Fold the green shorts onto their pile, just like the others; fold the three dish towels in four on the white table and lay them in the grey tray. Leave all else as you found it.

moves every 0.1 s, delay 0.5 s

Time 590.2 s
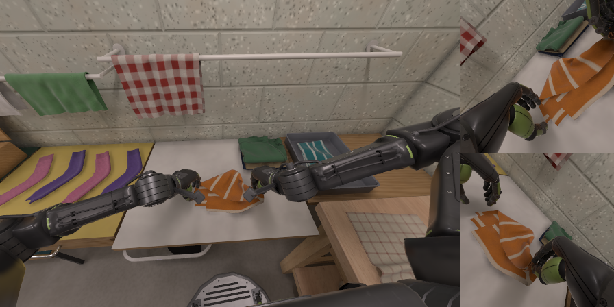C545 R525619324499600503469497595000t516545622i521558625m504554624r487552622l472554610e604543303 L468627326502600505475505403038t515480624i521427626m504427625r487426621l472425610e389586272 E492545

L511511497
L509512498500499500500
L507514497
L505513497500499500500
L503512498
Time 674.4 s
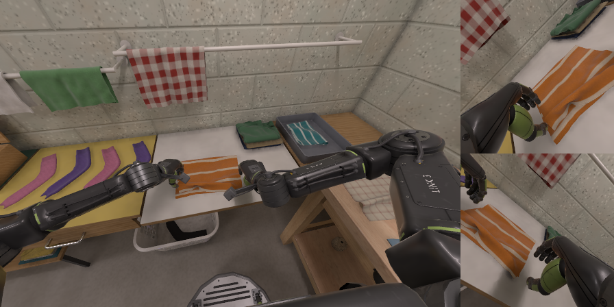C545 R515622337495596526478474594044t514517624i521576625m504577626r487577622l473579609e596560309 L449629342501599511493511401042t515481624i521425625m504424626r488424622l472423609e384582268 E492545

E584505
E614507
E638508
E654509
E662509
E660509
E649508
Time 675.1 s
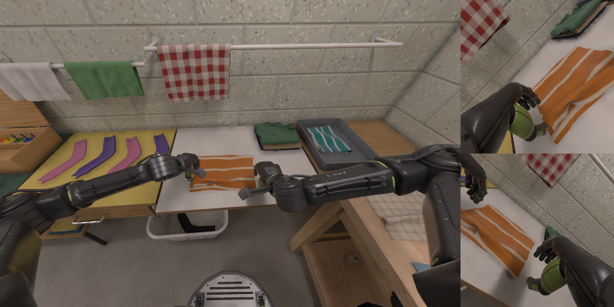C545 R528622334498597526491474596044t514517624i521576625m504577626r487577622l473579609e605560297 L464629348502599510481510402042t515481624i521425625m504424626r488424622l472423609e390582283 E499545

E631507
E604506
E572504
hold
hold
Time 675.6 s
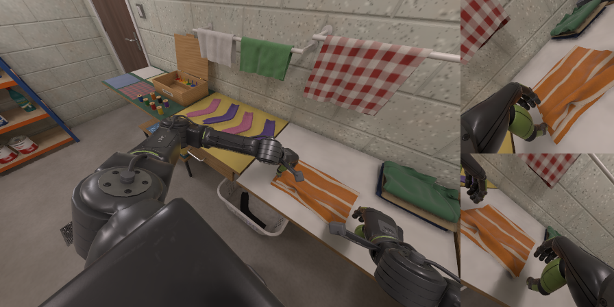C548 R597621279518597519566474570044t514517624i521576625m504577626r487577622l473579609e619559196 L565628336509599505414510450042t515481624i521425625m504424626r488424622l472423609e467581349 E548548

hold
hold
hold
hold
hold
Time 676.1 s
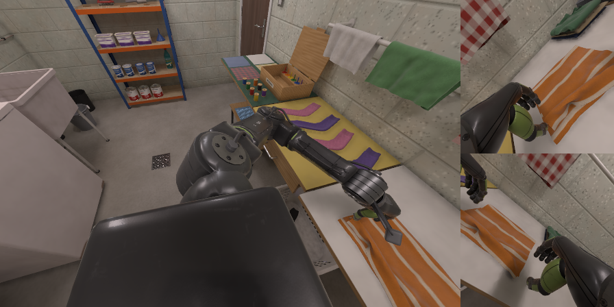C549 R608620225525597507592474528044t514517624i521576625m504577626r487577622l473579609e586559142 L609628290510599500401510500042t515481624i521425625m504424626r488424622l472423609e530581350 E578550

E496500
E478500
E449499
E415498
E385497
E363496
E352495
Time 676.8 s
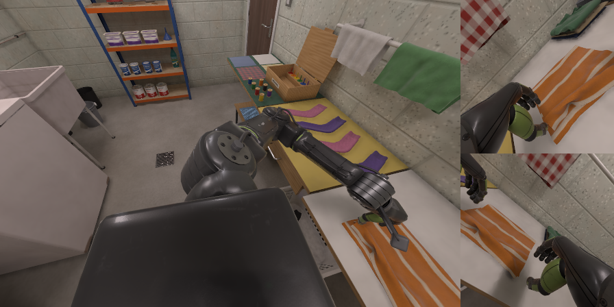C550 R608620221525597506593474525044t514517624i521576625m504577626r487577622l473579609e583559139 L610628286510599500401510503042t515481624i521425625m504424626r488424622l472423609e534580349 E580550

E353495
E367496
E392497
E425498
hold
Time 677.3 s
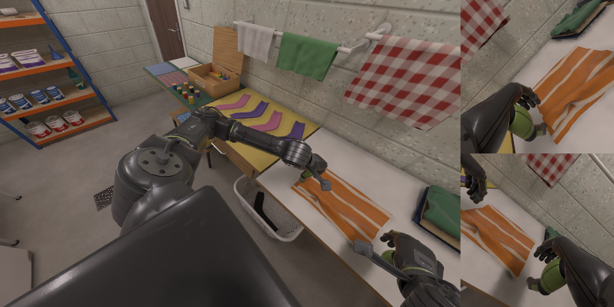C549 R598620277519597518568474569044t514517624i521576625m504577626r487577622l473579609e619559193 L567628334509599505413510452042t515481624i521425625m504424626r488424622l472423609e470581350 E549549

hold
hold
hold
hold
hold
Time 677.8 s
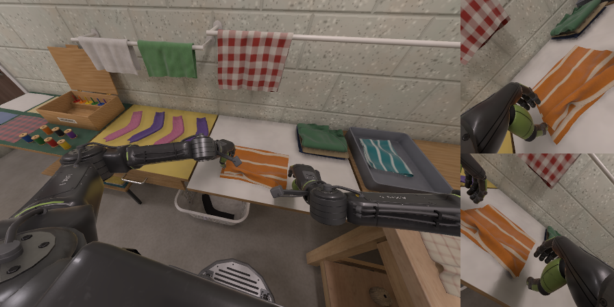C548 R554621324505597526515474595044t514517624i521576625m504577626r487577622l473579609e619559268 L495628354504599509456510411042t515481624i521425625m504424626r488424622l472423609e407581310 E514548

hold
R496494500499503501500t501499500i500501500m500501500r500501500l500501500 L496494502499503499500t500502500i500499500m500499500r500499500l500499500
R491490502498506503500t501498500i500502500m500502500r500502500l500502500 L492489506498505499500t500503500i500498500m500498500r500498500l500497500
R487487503498508503500 L489487509498506498500
R486487503498509503500t500497500i500502500m500502500r500502500l500502500 L489486509498508498500t500503500i500497500m500498500r500497500l500497500
R484486503498509503500t500498500e482496519 L489485509498508498500
R483486503497510504500t500498500i500502500m500502500r500502500l500502500e478496520 L489484509498509498500t500503500i500497500m500497500r500497500l500498500
